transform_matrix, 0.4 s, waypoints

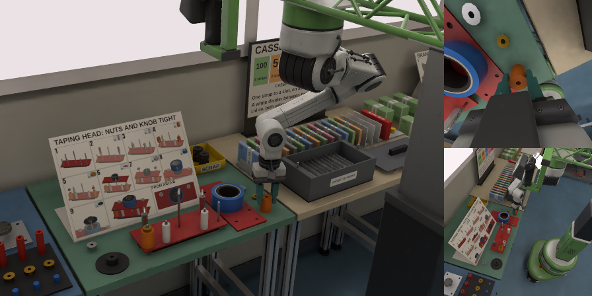R 516 -61 41, 0 0 -100, -38 -92 0, 35. Base. Camera -572 830 931, 74 -49 -46, -54 -84 4
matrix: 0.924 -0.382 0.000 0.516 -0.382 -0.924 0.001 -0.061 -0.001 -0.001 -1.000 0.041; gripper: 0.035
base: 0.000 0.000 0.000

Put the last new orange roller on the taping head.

matrix: 0.924 -0.382 0.000 0.516 -0.382 -0.924 0.000 -0.060 0.000 0.000 -1.000 0.052; gripper: 0.000
